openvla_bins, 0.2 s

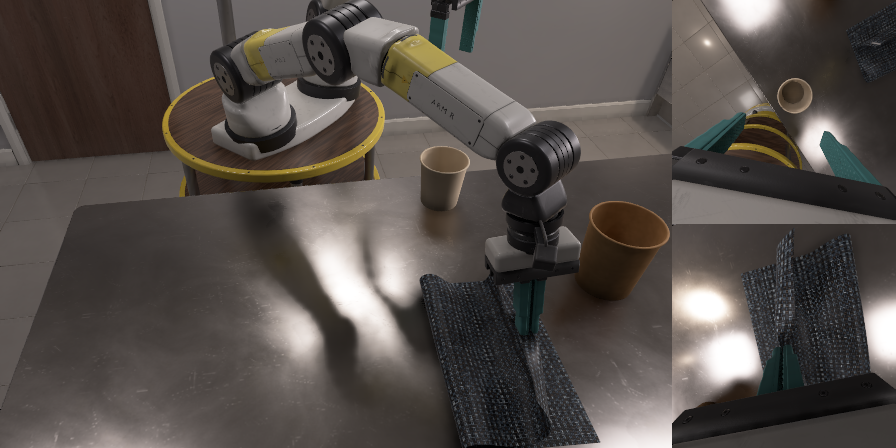R 276 143 768, 13 85 51, -99 16 0, 3. L 204 -298 938, 0 76 65, -60 52 -61, 110. Camera 1577, -1 -76 -65

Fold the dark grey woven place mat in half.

128 128 128 128 128 128 0 128 128 128 128 128 128 255
